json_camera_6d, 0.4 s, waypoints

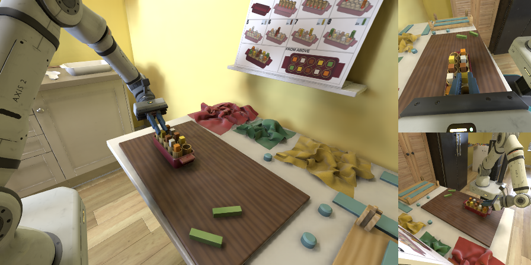R -130 -8 633, 48 80 -35, -82 28 -49, 14. Camera 404, 1 -86 -51
{"arm": {"position": [-0.130, -0.008, 0.633], "rotation": [0.301, -0.526, -0.795, -0.825, 0.275, -0.494], "gripper": 0.014}}

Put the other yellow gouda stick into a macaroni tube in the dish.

{"arm": {"position": [-0.130, -0.007, 0.634], "rotation": [0.301, -0.525, -0.796, -0.824, 0.276, -0.494], "gripper": 0.029}}
